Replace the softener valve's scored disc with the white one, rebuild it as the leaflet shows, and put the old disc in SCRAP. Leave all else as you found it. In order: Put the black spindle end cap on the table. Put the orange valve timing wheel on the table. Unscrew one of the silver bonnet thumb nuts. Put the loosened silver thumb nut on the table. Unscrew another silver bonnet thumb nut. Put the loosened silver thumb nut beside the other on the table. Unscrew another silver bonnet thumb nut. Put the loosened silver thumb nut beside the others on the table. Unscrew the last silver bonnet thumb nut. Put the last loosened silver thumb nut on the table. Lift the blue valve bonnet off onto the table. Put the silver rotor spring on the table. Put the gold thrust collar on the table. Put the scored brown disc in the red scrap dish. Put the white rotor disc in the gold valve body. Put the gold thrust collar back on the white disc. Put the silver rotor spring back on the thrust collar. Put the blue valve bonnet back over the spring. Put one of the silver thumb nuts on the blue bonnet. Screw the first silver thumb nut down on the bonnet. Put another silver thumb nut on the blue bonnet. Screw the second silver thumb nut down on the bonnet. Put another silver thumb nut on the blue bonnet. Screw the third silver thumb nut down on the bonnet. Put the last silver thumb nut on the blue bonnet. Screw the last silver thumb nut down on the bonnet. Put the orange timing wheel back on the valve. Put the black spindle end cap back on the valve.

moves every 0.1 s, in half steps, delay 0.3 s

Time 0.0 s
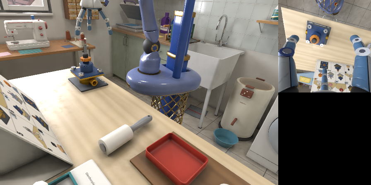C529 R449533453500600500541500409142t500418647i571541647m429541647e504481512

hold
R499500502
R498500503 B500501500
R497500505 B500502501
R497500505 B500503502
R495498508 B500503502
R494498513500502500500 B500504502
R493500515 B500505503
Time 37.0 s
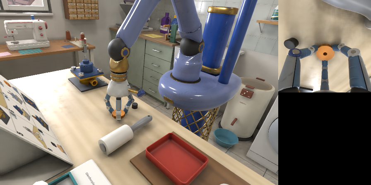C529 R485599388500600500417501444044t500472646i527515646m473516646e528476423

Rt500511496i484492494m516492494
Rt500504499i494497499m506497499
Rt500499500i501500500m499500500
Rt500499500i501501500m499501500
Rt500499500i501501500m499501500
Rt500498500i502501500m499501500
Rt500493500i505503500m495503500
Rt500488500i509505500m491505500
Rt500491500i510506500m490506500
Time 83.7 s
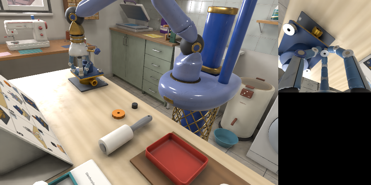C529 R434581442501600501433501425023t500481647i517509646m482510646e507483449

Rm498501500
Ri501501500
R500498500500502500500m501500500
R500498500500538500500
R501498498500582500500
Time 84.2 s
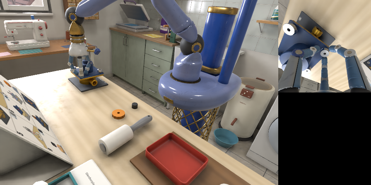C529 R434581442501600501433501425032t500476647i521511647m478512646e507483449

R499500497500604500500
R500500500500608500500
R500500500500574500500
R500500500500530500500
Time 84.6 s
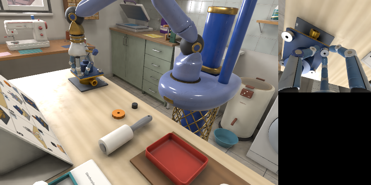C529 R434581441501600500410501457032t500476647i520512647m479512646e508484445

hold
hold
Rt500502500i499499500m501499500
Rt500506500i496498500m504498500
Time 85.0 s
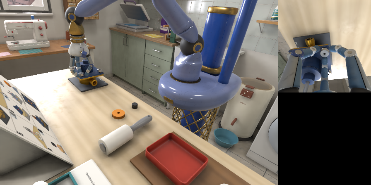C529 R434581442501600500400501499031t500476647i520512647m479512646e508484443

hold
Rt500506500i496498500m504498500
Rt500506500i496498500m504498500
Rt500501499i496498500m504497500
Rt500504498i496498498m504498498
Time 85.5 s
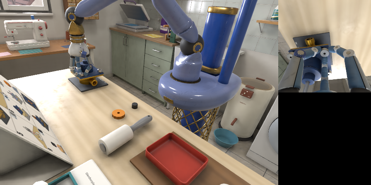C529 R434581442501600500400501499022t500482647i517510647m483510647e508484443

R500500500t500508496i491495495m509495495
R500500500500498500500t500513494i487492492m513492492
R500498500500464500500i487492492
R500498500500418500500
R500496500499394502500i488493493m514493493
R500496500499392502500m514494493
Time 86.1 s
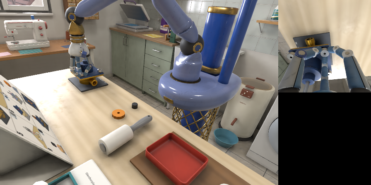C529 R434581442501600500400501495019t500483647i515509646m484509646e508484444

R500496500500426500500
R500496500500468500500
hold
hold
